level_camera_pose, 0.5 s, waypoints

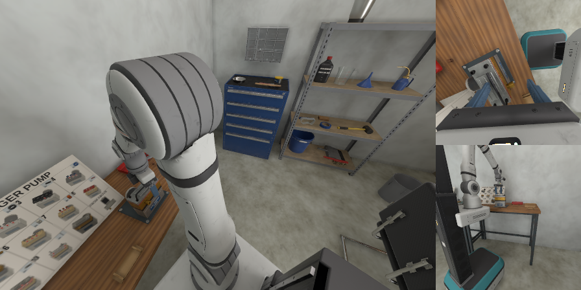R -282 520 345, -1 100 0, 77 0 -64, 80. Base. Head -51 40. Camera 1496, 0 64 76, 100 0 0
R429630336499600500577500436080 B500500500 E500500

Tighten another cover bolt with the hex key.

R419632329494599486592500460080
